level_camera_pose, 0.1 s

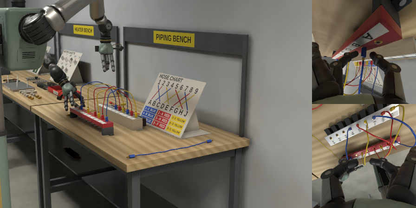R -268 313 2343, 0 100 -2, 26 -2 -97, 24, tips 0 -22 129, 23 103 129, 0 20 131, -23 103 129. L -427 524 2415, 61 74 -28, 40 3 92, 27, tips 0 23 145, 23 -102 130, 0 -22 147, -23 -99 132. Base. Camera 608, 0 21 98, 100 0 0
R433578836500600498526498403024t500500500i500500500m500500500r500500500 L393631854561574472540503592027t500500500i500500500m500500500r500500500 B500500500

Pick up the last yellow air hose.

Rm500499500r500501500 L391625855561574470542503591028r500497498
